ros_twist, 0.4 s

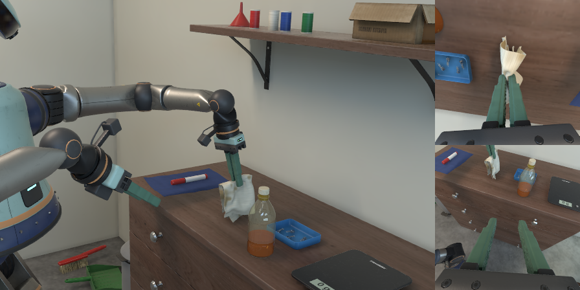R 426 -62 208, 39 70 -61, 88 -48 0, 39. L 550 346 109, 21 9 -97, -82 57 -12, 4. Camera 727 -935 581, -17 95 -28, 98 19 3

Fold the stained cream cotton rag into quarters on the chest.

right_twist: {linear: {x: 0.000, y: 0.000, z: 0.000}, angular: {x: 0.00, y: 0.00, z: 0.00}}
right_gripper: {position: 0.039}
left_twist: {linear: {x: 0.009, y: -0.002, z: 0.009}, angular: {x: -0.01, y: -0.02, z: 0.00}}
left_gripper: {position: 0.000}
